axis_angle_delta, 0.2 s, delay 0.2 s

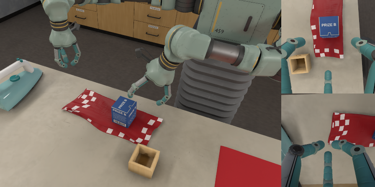R 436 -577 188, 0 0 -100, 52 85 0, 19, tips 0 -17 146, 15 9 147, -15 8 147. L 482 -224 204, -3 -39 -92, -91 -36 18, 104, tips 0 60 147, 52 -30 147, -51 -30 147. Camera 1005 -60 699, -69 -24 -68, -37 93 5

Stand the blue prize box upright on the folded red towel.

right position: 0.0 0.0 0.0; gripper: 1.8; thumb: 0.0 0.0 0.0; index: -0.1 0.0 -0.1; middle: 0.1 0.0 0.0
left position: 0.1 1.2 1.0; rotation: 0.45 0.84 -0.30 0.2; gripper: 10.5; thumb: 0.0 0.0 0.0; index: 0.0 0.0 0.0; middle: 0.0 0.0 0.0
